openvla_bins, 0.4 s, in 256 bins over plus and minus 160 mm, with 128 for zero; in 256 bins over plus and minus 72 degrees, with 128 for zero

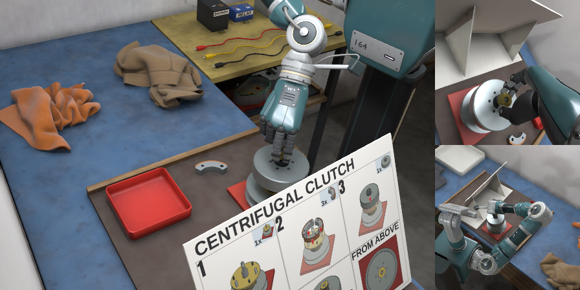R 132 11 880, -7 75 66, -35 60 -71, 21, tips 15 28 124, 24 63 125, 6 64 125, -10 41 57, -22 41 52. Base. Camera 743, 6 -75 -66

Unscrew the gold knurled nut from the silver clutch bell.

128 128 128 131 88 92 16 128 128 128 128 128 128 128 128 128 128 128 128 128 128 128 128 128 128
